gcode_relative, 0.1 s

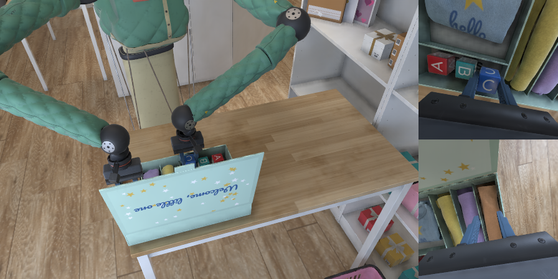R 788 -330 127, 22 -3 -97, -15 -99 0, 38. L 675 -86 60, 0 0 -100, -15 -99 0, 39. Base. Camera 1492 -335 962, -67 28 -68, 42 91 -4

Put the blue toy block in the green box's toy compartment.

T2 G91 G1 X0.6 Y-0.6 Z-7.6 A0.0 B0.0 C0.0 S29.0
